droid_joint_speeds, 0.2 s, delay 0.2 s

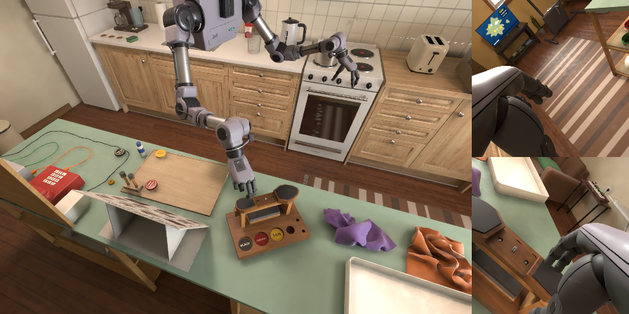R joints 18 23 87 6 -71 26, 568 -474 204, 1 -1 -100, 89 -46 1, 58, tips 15 10 125, 24 83 125, 5 84 126, -11 40 66, -27 38 59. L joints 24 25 91 25 -78 0, 592 425 256, 0 0 -100, -100 0 0, 96, tips 15 12 123, 26 -105 124, 5 -106 125, -16 -106 122, -40 -102 103. Torso joints 757. Base. Camera 856 -888 892, -43 54 -72, 79 62 -1

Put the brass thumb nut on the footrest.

[-0.70, 0.58, 0.30, 0.49, 0.50, 0.12, 0.39, 0.000, 0.000, 0.000, 0.000, 0.000, 0.000, 0.000, 0.000, 0.000, 0.000, 0.000, 0.000, 0.000, 0.000, 0.000, 0.00, 0.00, 0.00, 0.00, 0.00, 0.00, 0.00, 0.000, 0.000, 0.000, 0.000, 0.000, 0.000, 0.000, 0.000, 0.000, 0.000, 0.000, 0.000, 0.000, 0.000, 0.000, 0.000, 0.000, 0.000, 0.00]
